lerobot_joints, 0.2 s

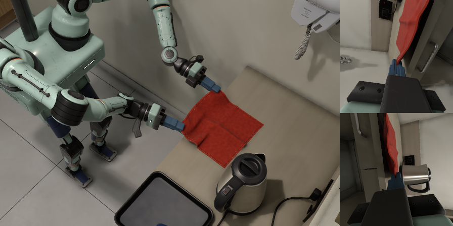R joints 0 84 24 99 -6 -76 -137, 509 116 781, 93 31 -19, 18 8 98, 2. L joints 77 82 57 109 -33 -43 -156, 516 334 785, 98 5 -21, -21 -2 -98, 2. Torso joints 339. Camera 932 -487 2010, -33 43 -84, 78 62 0
{"right_j1.pos": 0.3, "right_j2.pos": 84.5, "right_j3.pos": 23.8, "right_j4.pos": 99.2, "right_j5.pos": -6.2, "right_j6.pos": -76.0, "right_j7.pos": -136.6, "right_grip.pos": 2, "left_j1.pos": 76.5, "left_j2.pos": 82.3, "left_j3.pos": 57.2, "left_j4.pos": 108.7, "left_j5.pos": -33.0, "left_j6.pos": -43.0, "left_j7.pos": -156.4, "left_grip.pos": 2, "t1.pos": 338.9}

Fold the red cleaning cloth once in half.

{"right_j1.pos": 0.6, "right_j2.pos": 72.0, "right_j3.pos": 26.8, "right_j4.pos": 105.4, "right_j5.pos": 6.2, "right_j6.pos": -60.6, "right_j7.pos": -142.4, "right_grip.pos": 0, "left_j1.pos": 68.5, "left_j2.pos": 63.0, "left_j3.pos": 53.5, "left_j4.pos": 114.8, "left_j5.pos": -4.7, "left_j6.pos": -42.5, "left_j7.pos": -158.2, "left_grip.pos": 0, "t1.pos": 339.2}
